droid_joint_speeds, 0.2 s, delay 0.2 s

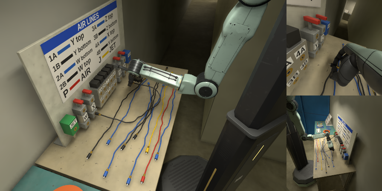R joints -42 3 97 -39 -86 100, 525 227 66, 27 20 -94, 60 -80 0, 0, tips 22 42 128, 25 68 131, 8 54 75, -13 52 68. Torso joints 794. Base. Camera -316 602 762, 66 -36 -66, -48 -88 0

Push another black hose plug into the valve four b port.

[-0.03, 0.11, -0.27, -0.02, 0.15, 0.09, 1.00, 0.000, 0.000, 0.000, 0.000, 0.000, 0.000, 0.000, 0.000, 0.000, 0.000, 0.000, 0.000, 0.000, 0.000, 0.000, 0.00]
